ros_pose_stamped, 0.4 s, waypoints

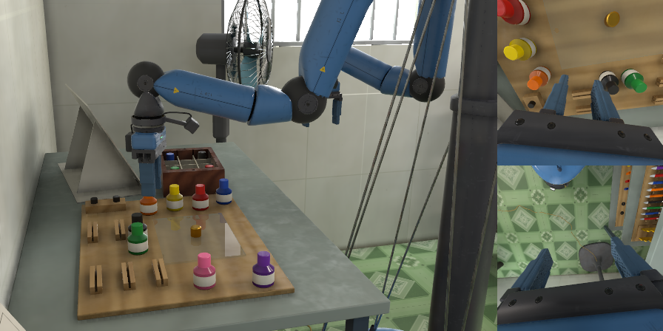R 390 -216 120, 0 0 -100, 54 84 0, 94. L 410 503 104, 0 -1 -100, -49 87 -1, 38. Base. Camera -396 1317 496, 54 -79 -29, -82 -57 1
right_pose: {position: {x: 0.3903, y: -0.2163, z: 0.1199}, orientation: {x: 0.282, y: 0.959, z: 0.001, w: 0.001}}
right_gripper: {position: 0.0940}
left_pose: {position: {x: 0.4103, y: 0.5026, z: 0.1044}, orientation: {x: 0.254, y: -0.967, z: 0.003, w: 0.000}}
left_gripper: {position: 0.0381}
base: {forward: 0.0000, left: 0.0000, turn_left: 0.000}

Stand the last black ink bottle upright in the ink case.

right_pose: {position: {x: 0.3904, y: -0.2160, z: 0.1201}, orientation: {x: 0.282, y: 0.959, z: 0.001, w: 0.001}}
left_pose: {position: {x: 0.3915, y: 0.5653, z: 0.0957}, orientation: {x: 0.297, y: -0.955, z: 0.000, w: 0.002}}
base: {forward: 0.0000, left: 0.0001, turn_left: 0.000}
